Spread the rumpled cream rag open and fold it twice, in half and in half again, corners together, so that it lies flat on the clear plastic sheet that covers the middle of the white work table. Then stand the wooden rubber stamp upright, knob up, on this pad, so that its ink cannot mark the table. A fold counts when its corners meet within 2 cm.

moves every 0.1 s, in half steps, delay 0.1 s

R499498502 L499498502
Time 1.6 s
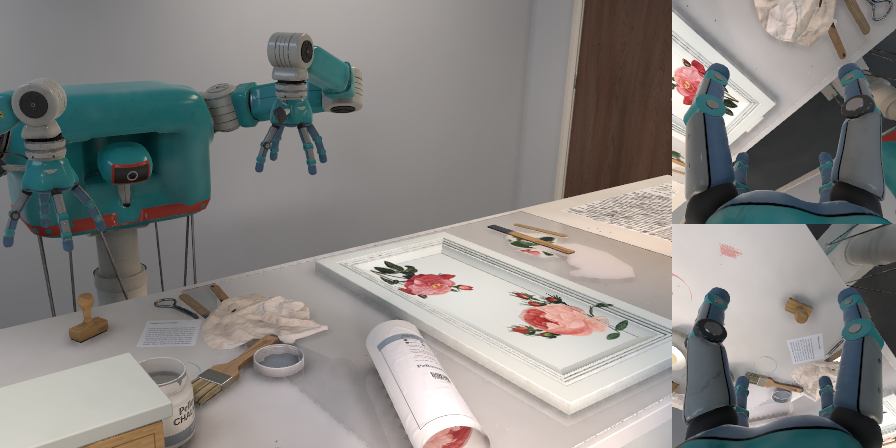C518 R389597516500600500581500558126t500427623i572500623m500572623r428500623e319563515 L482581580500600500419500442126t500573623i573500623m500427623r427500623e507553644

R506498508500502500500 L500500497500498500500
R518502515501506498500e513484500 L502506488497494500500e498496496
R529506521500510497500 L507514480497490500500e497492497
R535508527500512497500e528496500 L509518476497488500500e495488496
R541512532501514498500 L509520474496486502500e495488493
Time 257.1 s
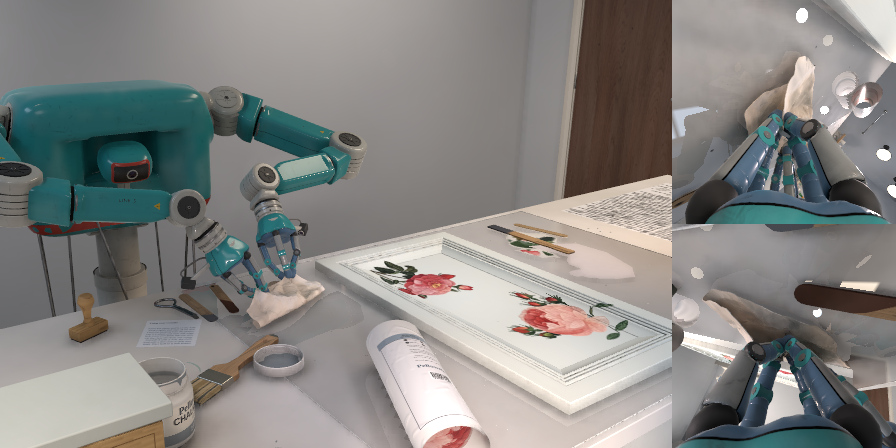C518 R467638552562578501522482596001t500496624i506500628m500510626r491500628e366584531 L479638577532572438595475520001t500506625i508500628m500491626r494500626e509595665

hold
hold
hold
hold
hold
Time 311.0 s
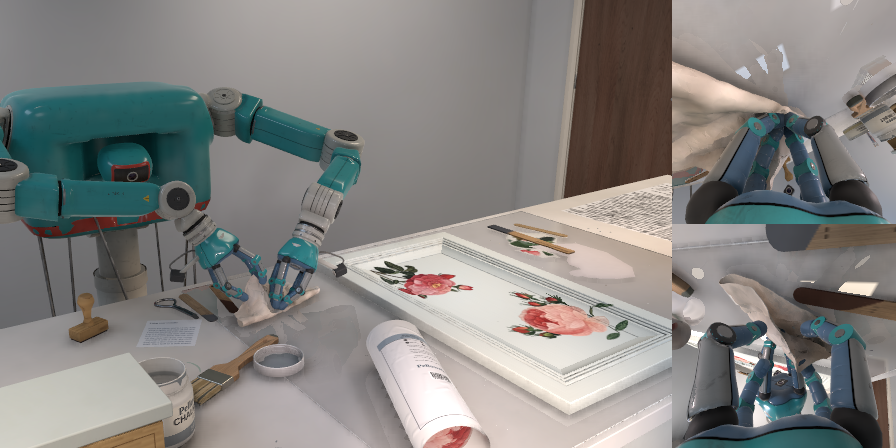C518 R463635551562578501522482596050t500468623i531500623m500532623r469500623e362581527 L477643551463578450583504445000t500507624i506500624m500493625r494500627e507590648

R504502495
R504502498 L500498503
R504500498
R503500500
hold
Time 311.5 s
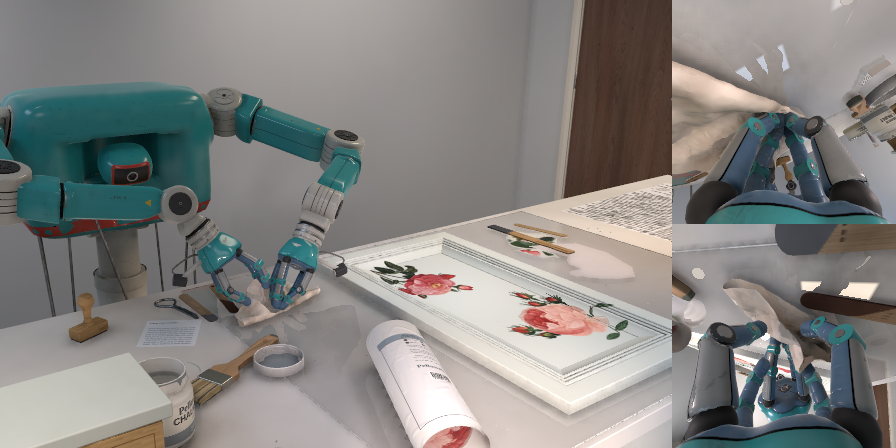C518 R464636549562578501522482596051t500468623i531500623m500532623r469500623e362582528 L477643551463578450583505445000t500507624i506500624m500493625r494500627e507590648

hold
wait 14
R497494503
R496492505
R496492505
R495492506
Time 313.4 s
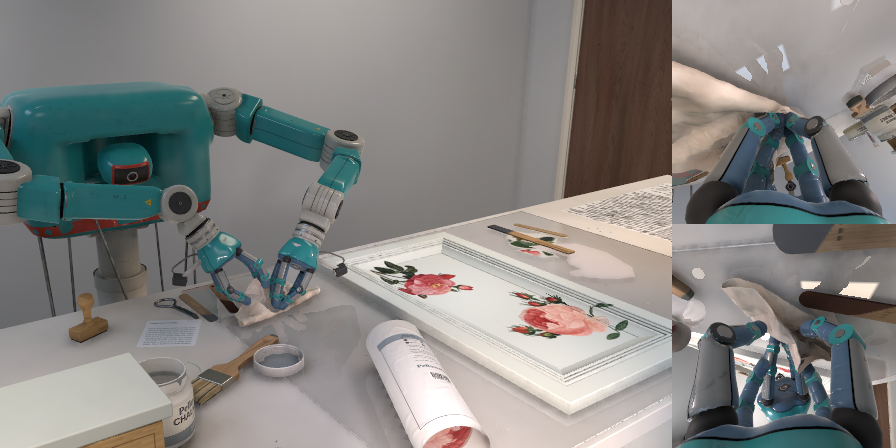C518 R464636550562578501522481596051t500468623i531500623m500532623r469500623e362582528 L477643551463578450583505445000t500507624i506500624m500493625r494500627e507590648

R495492506
R496492505
R497492503
R499492504
R498494506
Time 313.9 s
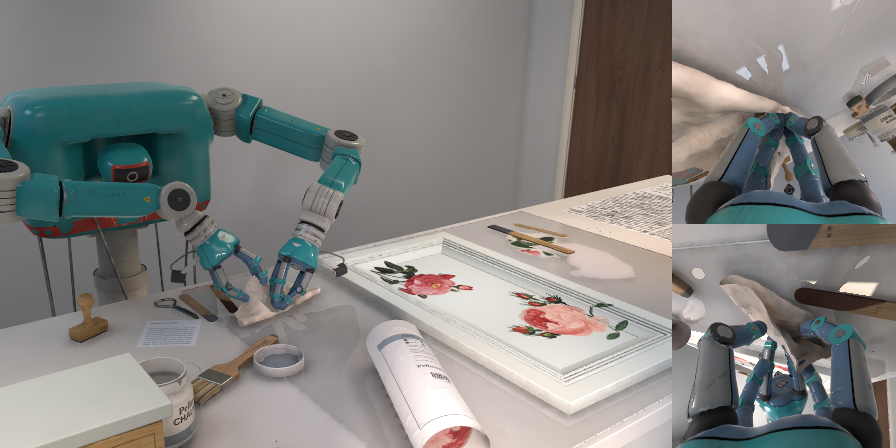C518 R463635551562578501522482596051t500468623i531500623m500532623r469500623e362582527 L477643551463578450583505445000t500507624i506500624m500493625r494500627e507590648

hold
R499496502
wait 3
Ri498500501r502500501
hold
hold
Ri498500500r502500500
Ri498500500r502500500
hold
Ri498500500r502500500
hold
Ri498500500r502500500
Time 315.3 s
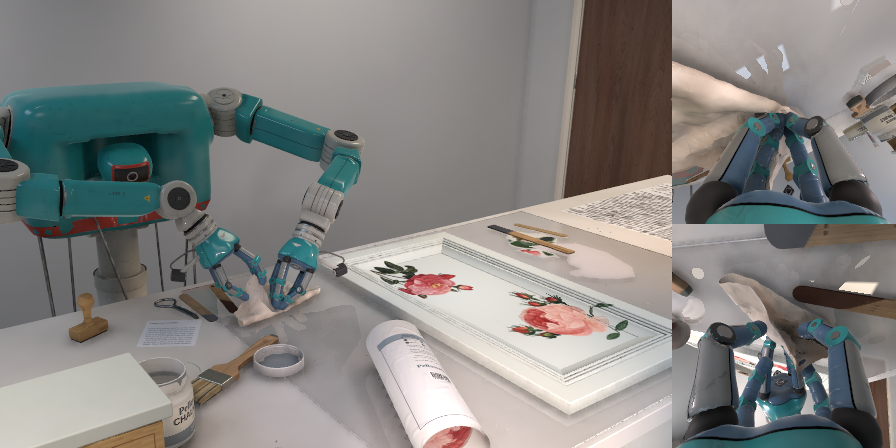C518 R463634551562578501522482596051t500468623i527500624m500532623r473500624e362581527 L477643551463578450583505445000t500507624i506500624m500493625r494500627e507590648

hold
Ri498500500r502500500
hold
Ri498500500r502500500
hold
Ri498500500r502500500
hold
Ri498500500r502500500
hold
Ri498500500r502500500
hold
Ri498500500r502500500
Ri498500500r502500500
hold
Ri498500500r502500500
Ri498500500r502500500
hold
Ri498500500r502500500
Ri498500500r502500500
Ri498500500r502500500
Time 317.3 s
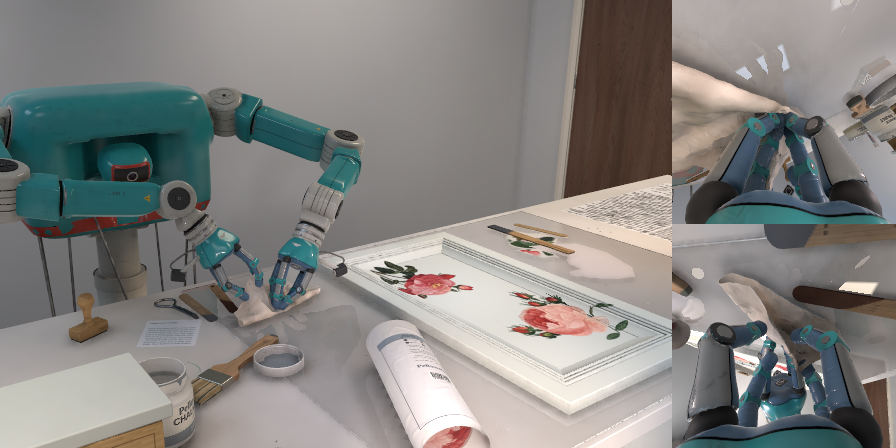C518 R463634551562578501522482596050t500468623i518500624m500532623r482500624e362581527 L477643551463578450583505445000t500507624i506500624m500493625r494500627e507590648

Ri498500500r502500500
Ri498500500r502500500
Ri498500500r502500500
Ri498500500r502500500
Ri498500500r502500500
Ri498500500r502500500
Ri498500500r502500500
Ri498500500r502500500
Ri498500500r502500500
Ri498500500r502500500
Ri498500500r502500500
Ri498500500r502500500
Ri498500500r502500500
Ri498500500r502500500
Ri497500499r502500500
Ri497500499r503500499
Ri497500499r503500499
hold
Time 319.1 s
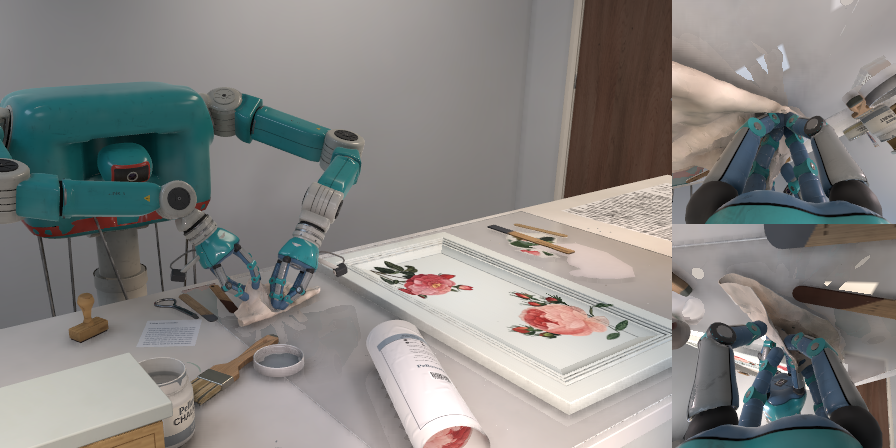C518 R463634551562578501522482596050t500468623i508500624m500532623r491500624e362581527 L477643551463578450583505445000t500507624i506500624m500493625r494500627e507590648

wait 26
Ri497500498m500504500r503500498
Rm500505500
Rm500505500
Rm500505500r503500498
Rm500505500
Rm500505500
Rm500505500
Rm500505500
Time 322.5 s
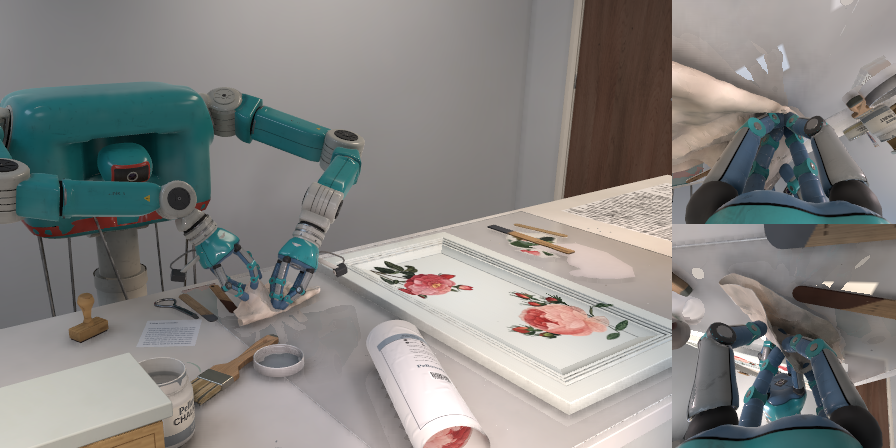C518 R463634551562578501522482596058t500468623i506500623m500539623r493500622e362581527 L477643551463578450583505445000t500507624i506500624m500493625r494500627e507590648

Rm500505500
hold
Rm500505500
hold
hold
Rm500505500
hold
hold
hold
hold
hold
hold
Rm500505500
hold
hold
hold
hold
Rm500505500
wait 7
